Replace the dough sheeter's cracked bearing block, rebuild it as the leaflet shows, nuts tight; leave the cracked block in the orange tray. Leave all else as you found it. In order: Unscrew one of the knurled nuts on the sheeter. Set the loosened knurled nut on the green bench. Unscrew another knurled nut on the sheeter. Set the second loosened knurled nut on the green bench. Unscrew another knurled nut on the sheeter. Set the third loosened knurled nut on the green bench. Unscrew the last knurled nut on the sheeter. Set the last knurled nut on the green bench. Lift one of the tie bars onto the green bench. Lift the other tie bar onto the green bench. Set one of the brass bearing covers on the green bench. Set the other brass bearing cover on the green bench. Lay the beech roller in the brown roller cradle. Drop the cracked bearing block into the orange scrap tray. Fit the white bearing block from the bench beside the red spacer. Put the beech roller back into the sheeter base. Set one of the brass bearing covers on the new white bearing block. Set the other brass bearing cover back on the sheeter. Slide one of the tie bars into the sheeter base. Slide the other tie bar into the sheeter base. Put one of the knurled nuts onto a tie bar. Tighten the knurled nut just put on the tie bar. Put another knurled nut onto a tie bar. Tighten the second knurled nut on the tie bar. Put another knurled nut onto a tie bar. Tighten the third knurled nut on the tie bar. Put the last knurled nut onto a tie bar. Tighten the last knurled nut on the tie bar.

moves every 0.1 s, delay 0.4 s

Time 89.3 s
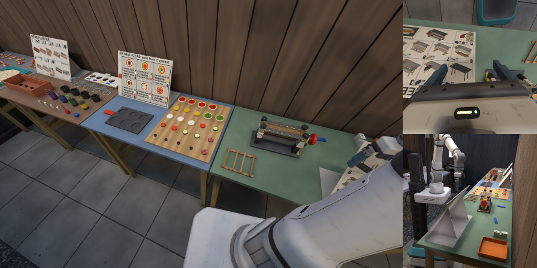C550 R637618307500600500402500521110e564520266

hold
R500498500
R500492500e500493500
R500484500e500484500
R500477500e500477500
R500473500e499476499
R500473500e499477499
R500475500e499478500
R500478500e500478500
R500477500e500478500
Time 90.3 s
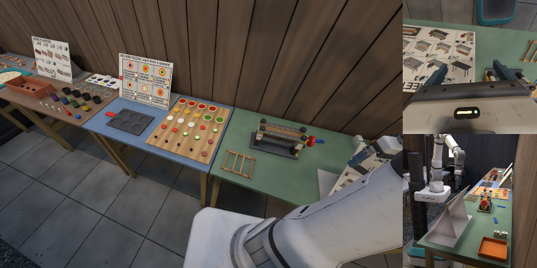C550 R637617307500600500402500521110e563520266

R500478500e500478500
R500478500e500478500
R500478500e500478500
R500478500e500478500
R500481500e501478501
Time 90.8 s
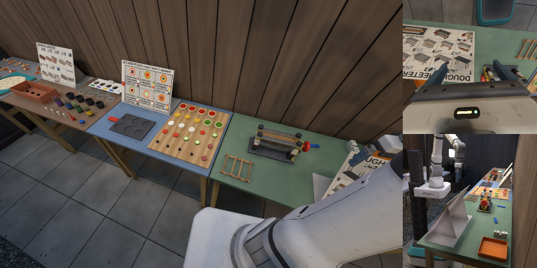C550 R637616307500600500402500521110e563519265

R500486500e503479502
hold
hold
hold
hold
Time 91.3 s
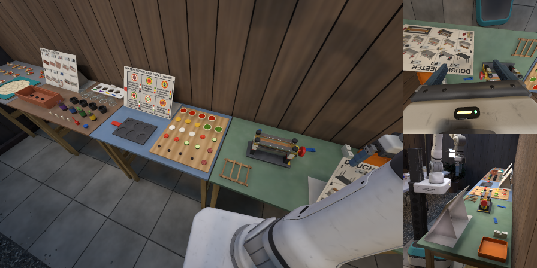C550 R637617307500600500402500521110e563519266

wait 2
B500500499
B500500495
B500500488
B500500479
B500500469
B500500460
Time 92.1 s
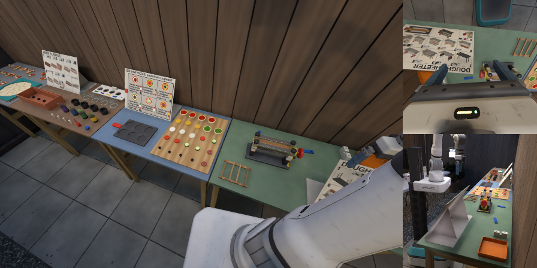C550 R637618307500600500402500521110e564520266

R501500499 B500500451
B500499443
B500499435
B500499427
B501499418
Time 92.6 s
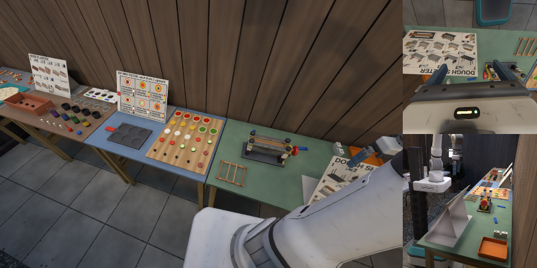C550 R638618307500600500402500521110e564520266

B501498410
R501500500 B501498403
B499499396
B500497392
B501495388
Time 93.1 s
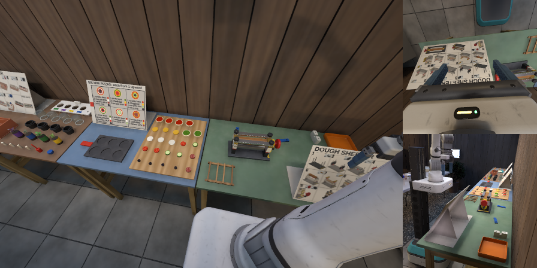C550 R638618307500600500402500521110e564520266

R503501501500501500500 B501496384
B499498382
B500495378
B502492379
B499495380
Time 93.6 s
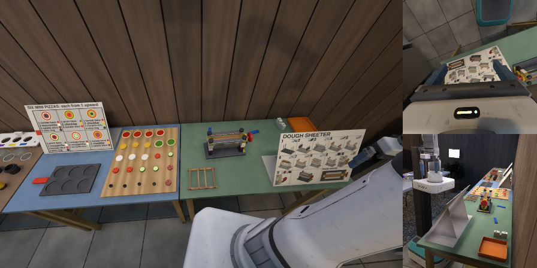C551 R638618306500600500402500521110e562520266

R497499498 B498497376
B503490383
B504488389
B500496398
R490494495 B501494392
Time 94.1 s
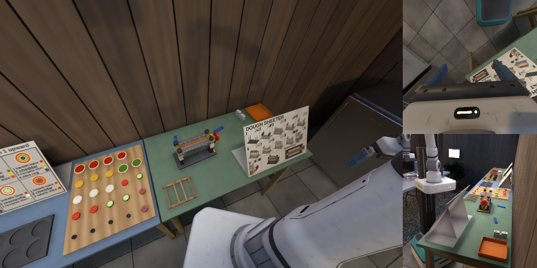C550 R639617307501600500402501521110e566520267

B503489399
B500491399
B497495398
B500490402
B501485410
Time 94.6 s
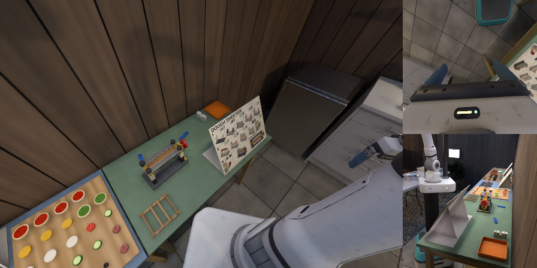C550 R639616307501600501402501522110e565520267

B498491417
B498491415
R493495496 B501486424
B499486430
B497490437
